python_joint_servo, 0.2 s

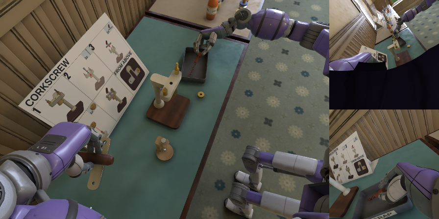R joints 53 61 -21 84 -58 48 -173, 558 -288 61, 0 89 -45, 100 -4 -8, 9, tips 15 33 124, 24 56 125, 7 58 125, -10 43 56. L joints 128 49 -48 61 102 -108 -48, 560 321 322, 0 0 -100, -35 94 0, 16, tips 16 -31 124, 23 -62 125, 6 -62 124, -10 -43 56. Torso joints 305. Camera 375 329 702, 25 -40 -88, -87 -48 -3
right.servo_j([0.928, 1.067, -0.361, 1.466, -1.016, 0.842, -3.021])
right.gripper.move(0.009)
right.move_thumb(0.015, 0.033, 0.124)
right.move_index(0.024, 0.056, 0.125)
right.move_middle(0.007, 0.058, 0.125)
right.move_ring(-0.010, 0.043, 0.056)
left.servo_j([2.235, 0.858, -0.846, 1.058, 1.781, -1.883, -0.834])
left.gripper.move(0.016)
left.move_thumb(0.016, -0.031, 0.124)
left.move_index(0.023, -0.062, 0.125)
left.move_middle(0.006, -0.062, 0.124)
left.move_ring(-0.010, -0.043, 0.056)
torso.move(0.305)

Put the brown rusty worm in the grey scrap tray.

right.servo_j([0.919, 1.054, -0.337, 1.466, -1.037, 0.854, -3.011])
right.gripper.move(0.010)
right.move_thumb(0.015, 0.032, 0.124)
right.move_index(0.024, 0.057, 0.125)
right.move_middle(0.007, 0.059, 0.125)
left.servo_j([2.237, 0.858, -0.846, 1.057, 1.781, -1.884, -0.833])
left.gripper.move(0.001)
left.move_thumb(0.019, -0.062, 0.110)
left.move_index(0.021, -0.044, 0.117)
left.move_middle(0.005, -0.049, 0.118)
